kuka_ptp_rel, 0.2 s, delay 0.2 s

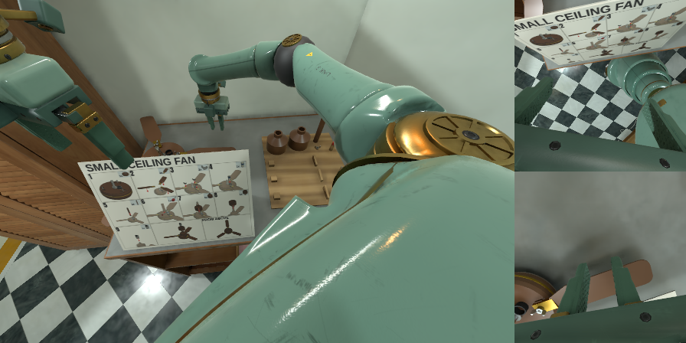R joints 94 35 -110 56 126 -86 97, 599 -331 943, 1 0 -100, -79 -61 0, 27. L joints 120 12 -89 92 153 -117 58, 405 -3 1208, 0 0 -100, -89 -46 0, 110. Torso joints 369. Base. Head -46 54. Camera 107 -52 1395, 40 -42 -81, -72 -70 0

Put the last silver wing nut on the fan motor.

R: PTP_REL {A1 0.23, A2 8.45, A3 0.92, A4 10.71, A5 -2.95, A6 -0.69, A7 -9.65}
L: PTP_REL {A1 -0.02, A2 0.05, A3 0.01, A4 0.02, A5 -0.01, A6 0.00, A7 -0.03}
